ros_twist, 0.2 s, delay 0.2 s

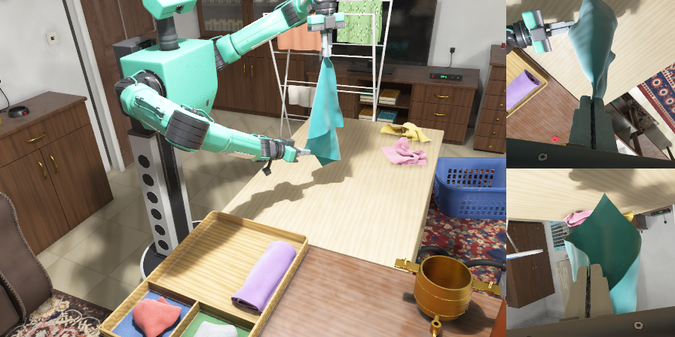R 586 40 959, 51 79 -34, -84 53 -1, 2. L 642 85 1316, 11 -14 -98, 77 63 0, 2. Base. Camera 1060 -1191 1668, -43 75 -51, 88 46 -7

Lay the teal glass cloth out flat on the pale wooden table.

right_twist: {linear: {x: 0.029, y: -0.018, z: 0.024}, angular: {x: -0.23, y: 0.08, z: 0.32}}
right_gripper: {position: 0.000}
left_twist: {linear: {x: -0.022, y: -0.002, z: -0.003}, angular: {x: -0.07, y: 0.02, z: -0.62}}
left_gripper: {position: 0.000}
cmd_vel: {linear: {x: 0.000, y: 0.000}, angular: {z: 0.00}}
